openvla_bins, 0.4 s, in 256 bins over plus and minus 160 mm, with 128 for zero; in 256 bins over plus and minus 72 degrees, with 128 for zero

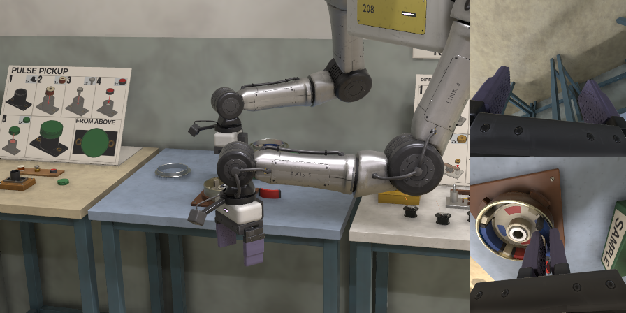R -13 29 2044, 4 95 30, 25 -30 92, 10. L 10 179 1523, 3 95 30, -49 -25 84, 94. Camera 710, -3 -95 -30

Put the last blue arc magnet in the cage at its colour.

128 135 131 128 128 128 0 128 128 128 128 128 128 255
